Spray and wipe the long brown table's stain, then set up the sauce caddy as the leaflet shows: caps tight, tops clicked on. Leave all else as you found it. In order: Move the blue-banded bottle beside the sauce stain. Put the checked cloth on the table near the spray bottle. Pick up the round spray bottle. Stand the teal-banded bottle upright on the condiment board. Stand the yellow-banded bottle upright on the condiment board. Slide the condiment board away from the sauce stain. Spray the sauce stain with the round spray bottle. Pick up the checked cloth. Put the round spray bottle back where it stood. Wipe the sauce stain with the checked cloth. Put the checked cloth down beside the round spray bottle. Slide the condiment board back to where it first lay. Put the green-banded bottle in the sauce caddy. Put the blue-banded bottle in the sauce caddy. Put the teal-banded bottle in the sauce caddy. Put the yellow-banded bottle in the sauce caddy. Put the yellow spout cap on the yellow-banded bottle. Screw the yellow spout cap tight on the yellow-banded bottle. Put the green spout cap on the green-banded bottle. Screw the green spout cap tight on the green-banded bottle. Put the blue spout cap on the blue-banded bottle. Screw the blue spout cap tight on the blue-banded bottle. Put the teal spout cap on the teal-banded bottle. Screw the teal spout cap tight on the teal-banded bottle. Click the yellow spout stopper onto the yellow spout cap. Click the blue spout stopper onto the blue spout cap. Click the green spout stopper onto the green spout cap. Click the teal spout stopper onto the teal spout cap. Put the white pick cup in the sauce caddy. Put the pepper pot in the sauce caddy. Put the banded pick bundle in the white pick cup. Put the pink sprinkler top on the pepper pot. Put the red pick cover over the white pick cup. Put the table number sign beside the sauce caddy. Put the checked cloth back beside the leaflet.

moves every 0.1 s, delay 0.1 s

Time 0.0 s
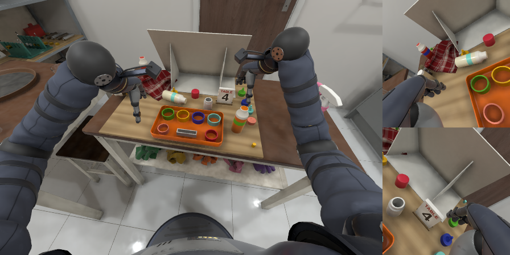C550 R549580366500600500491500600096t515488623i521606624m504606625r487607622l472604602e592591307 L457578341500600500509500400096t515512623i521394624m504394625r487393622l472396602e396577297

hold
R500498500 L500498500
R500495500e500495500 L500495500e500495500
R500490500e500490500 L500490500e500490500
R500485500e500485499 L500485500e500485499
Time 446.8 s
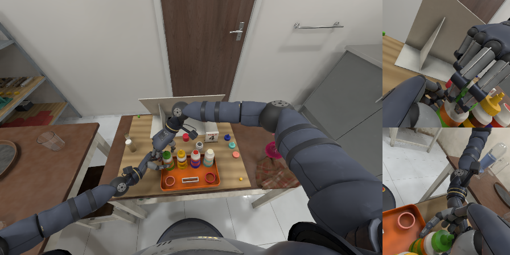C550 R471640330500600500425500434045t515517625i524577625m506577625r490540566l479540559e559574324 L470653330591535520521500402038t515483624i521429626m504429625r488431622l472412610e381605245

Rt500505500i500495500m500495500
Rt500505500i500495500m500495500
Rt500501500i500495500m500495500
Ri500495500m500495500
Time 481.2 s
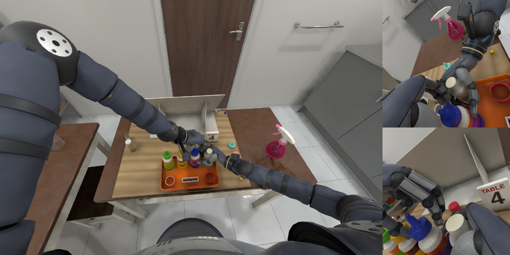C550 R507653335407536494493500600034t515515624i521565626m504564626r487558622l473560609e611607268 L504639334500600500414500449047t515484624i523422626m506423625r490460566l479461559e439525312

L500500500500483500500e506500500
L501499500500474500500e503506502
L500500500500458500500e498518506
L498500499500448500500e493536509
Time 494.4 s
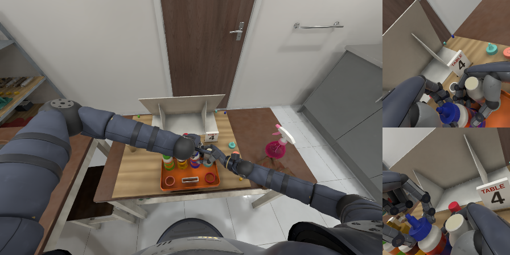C550 R507653335407535494494500600034t516515624i520565626m505563626r487557621l473558609e611607268 L503640333499600500466500406027t515475624i524433625m506434625r490459558l479459553e421563313

L500500499499551500500
L500500499499547500500e506455502
Rt502531493 L501500499499540499500r500498499e528443505
L501500499500536499500
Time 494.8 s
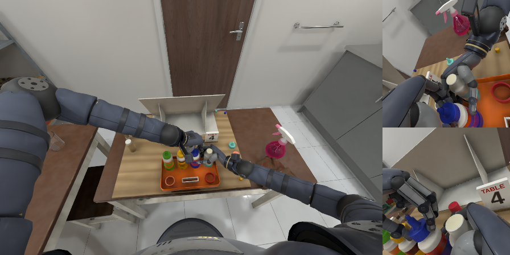C550 R508653335407535494493500600034t515515624i520564625m505563625r487557621l473558609e611607268 L503640333499600500413500450027t515475624i524433625m506434625r490459557l478459551e416548312

L500499502500527499500e555448501
L499498502500516500500
L498499500499510501500e516492500
L499499500500509500500
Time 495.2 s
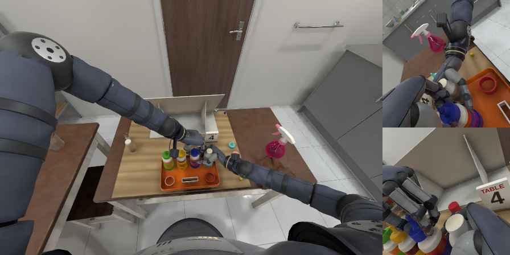C550 R507652335407535494493500600034t515515624i520564625m505563625r487557621l473559609e611607268 L503640333501600501402501481027t515475624i524433626m507434625r490457556l478459551e433529313

L499499500500509500500e505499500
L500499500500509501500e505499500
L500499499500509501500
L500500499500509501500
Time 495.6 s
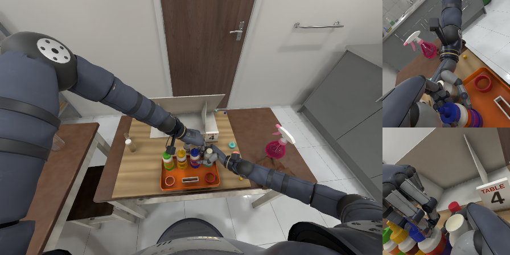C550 R507652335407535494493500600034t515515624i520564625m505563625r487557621l473558609e611607268 L503640333501600500400501496027t516476625i524433626m506434625r490457556l478459551e435529313

L499500499500509500500e504502501
L499499499500509500500
L499499500499509501500e502503501
L501499499500520501500t500471490i498515495m499511496r499500500e502508502
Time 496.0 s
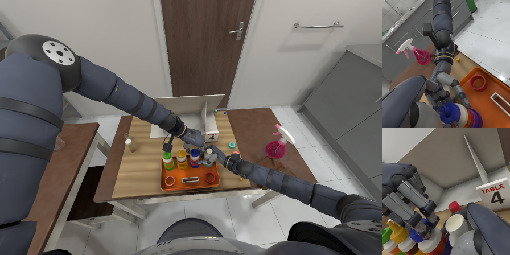C550 R508653335407535494494500600034t515515624i520564625m505563625r487557621l473558609e611607268 L503640333501600500400501509027t516476625i524433626m506434625r490457556l478459551e436530314

Ri500482494m500491497r501500500l500499500 L501499499500536500500e503521505
L500499498500547500500e504533507
L499499499500550501500e506539506
Ri499483494m500492497r500497499 L499499499500537501500t496471490m501509497e507531504
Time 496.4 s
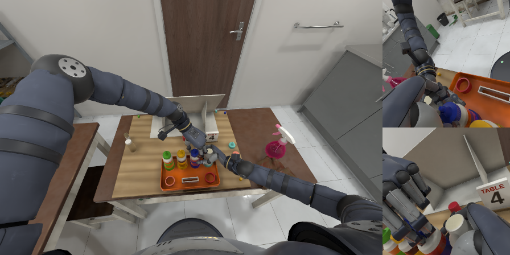C550 R508652335407535494494500600033t515514625i521563625m504562625r488557621l473559609e611607268 L503640333501600500419501559027t519476625i524433625m505436624r490457556l478459551e437538315

L499500500500518501500
Lt492471490m501507498
Rt502526494i499488496m500495499r500501500l500498499
Rt502520496i500490497m500497499
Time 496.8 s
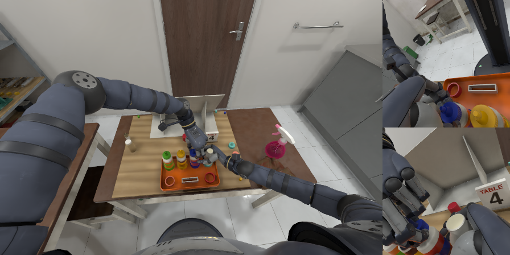C550 R508653335407535494494500600029t515517624i521561625m504561624r488554620l473559609e611607268 L503640333500600500436500577027t520476625i524433625m506436624r490457556l478459551e438547317

Rt501513498i500493498m500498500 L501499499500509500500t492471490e502508500
Rt501507499i500497499m500500501r500501501l499500500 L501499499500521500500e507519501
L501500499500529500500e514526500
Ri500499500m500501500 L501500499500532500500t491471490e517526499
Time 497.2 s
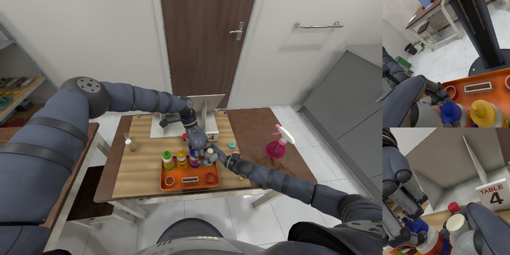C550 R508652335407535494494500600029t515516624i520560624m504560625r488556621l472558609e612606268 L503639333500600500451500587027t520476625i524433625m506436624r490457556l478459551e439550317

Rm500500499l501499500 L501500499500533500500e520524498
L501500499500533500500e521523497
L501500499500525500500e516518497
L501500500500512500500
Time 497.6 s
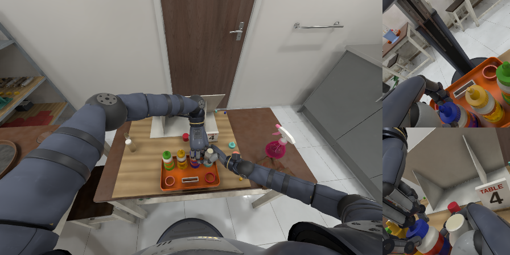C550 R508653335407535494494500600031t515516624i520561624m504561624r488556622l473559609e612606268 L502640333500600500495500600027t515475624i524433625m506434625r490457556l478459551e446561316

hold
Rl499500500
R499500500500500500500
hold
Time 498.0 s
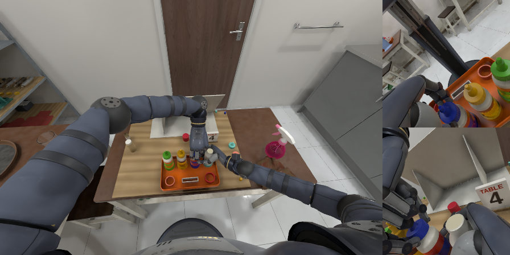C550 R508653335407535494494500600030t515516624i520561624m504561624r488556622l473559609e612607268 L502640333500600500500500600027t515475624i524432625m506434625r490457556l478459551e448563316

hold
Lm501511496
hold
R500500500
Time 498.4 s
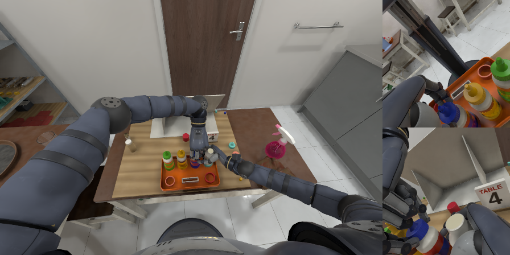C550 R509653335407536495494500600029t515517624i520561624m504561624r488556622l473559609e612606268 L502640333500600500500500600027t513475624i524433625m506433625r490457556l478459551e448563316

hold
Rt499506499i500500501l499498500
Lt500473490
R497500500t500503500l500499500
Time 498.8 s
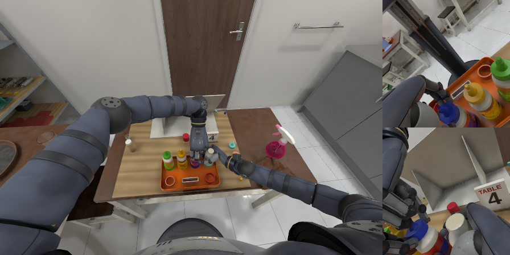C550 R509653335407535494494500600028t515518624i520561625m504561624r488556622l473560609e612606268 L503640333500600500500500600027t511475624i524433625m507432625r490457556l478459551e448563316

R495500499t501501500i500499499 Lt502473491m499512496
R493500499t501499500i500500499m500501500r500501500l500501500 L501500499500496500500e494507499
R493500499499499500500t501498500i500502499m500503500r500503500l500503500 L503500499500481500500e479517497
Rt501497500i500503500m500504500r500504500 L504499500501466499500t504473491
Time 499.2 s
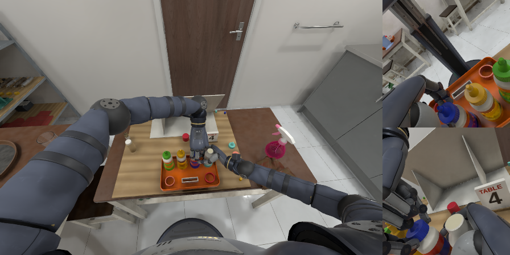C550 R508653335407536494494500600030t514516624i520562624m504561624r488557622l473560609e611606268 L502640332499600500495500600027t510474624i525433625m506432625r490457556l478459551e447564316

R493499499t502497500i500507500m500508500r500508500l500507500 L503499501501460499500
Rt502490500i500519501m500518501r500521500l500518501 L503499501500459499500
R497500498t501489500i501523500m500518501l499518501 L503499501500459499500t506473491i497515495m500513495
R499500499t501490500i501516500r500513500l500514499 L503499501500459500500
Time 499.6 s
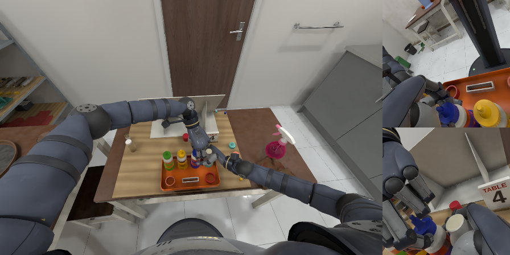C550 R507653335407535493493501600054t515508624i520577625m504575625r488572622l473574610e612607269 L505640333500600500440500580027t510474624i525433625m506432626r490457556l478459551e433568314

R499500499t500498500i501504500r500509500l500509499 L502499501500460500500
Rt500503500i500494500m500495500r500495500l500499499 L502499501500465499500t507473491
Rt499503500m500495500r500495500 L501499500500480499500
Ri500494500m500495500l500497500 L500499500500493499500
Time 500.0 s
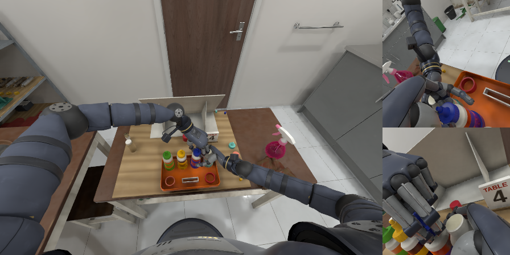C550 R507653334407536493493501600063t515504624i521583625m504580625r488578622l473582610e611607268 L506640333500600500408500539027t512475624i525433625m507432625r490457556l478459551e420565312

Ri500495500m500495500r500495500l500496500
Ri500495500m500495500r500495500l500495500 L500500500
Ri500495500m500495500r500495500l500496500 L500500499t506472490i497516495
Ri500496500m500495500r500495500l500496500
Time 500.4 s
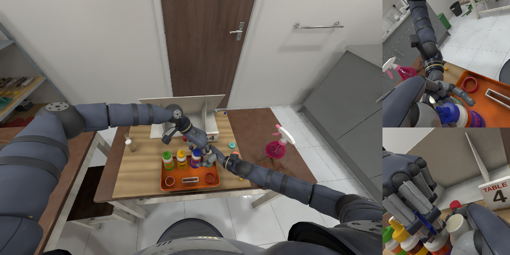C550 R506653334407536493493501600056t515504624i521577625m504574625r488572622l473577609e611607268 L506640333500600500407500537027t513475624i525433625m507433625r490457556l478459551e418565312

Ri500496500m500495500r500495500l500496500
Ri500496500m500495500r500495500l500496500
Ri500496500m500495500r500495500l500495500
Ri500496500m500500499r500494500l500495500 Lt506472491
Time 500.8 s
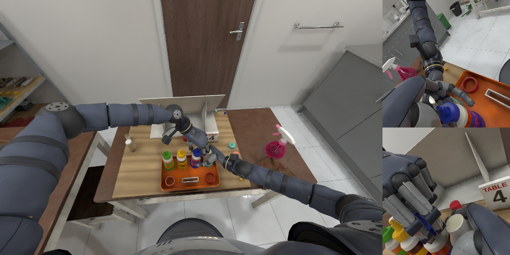C550 R507653334407536493493501600051t515505624i521571625m504569626r488566622l473572609e611607268 L506640333500600500407500537027t514475624i525433625m507433625r490457556l478459551e418565312

R499500499i500496500m500501499r500500499l500495500
Ri500497500l500495500
Rt500504500i500501500r500500499l500497500
Rt500512500i500497499m500498500l500500499
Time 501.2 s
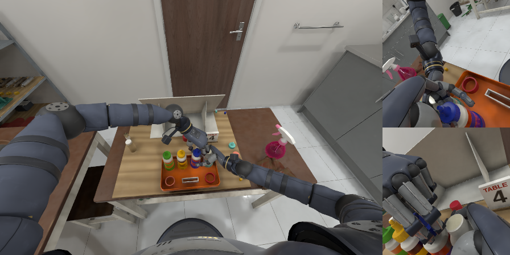C550 R506653334407536493493501600050t515505624i521569625m504570625r488566621l473566609e611607268 L506640333500600500407500537027t515475624i525433625m507433625r490457556l478459551e418565312

Rt501522499i500492498m500495499l500501500
Rt502528496i499486496m500492498r500496499
Ri499485496r500495499
Rt502528494i499481495m501488497l500497500
Rr501495499l500495500
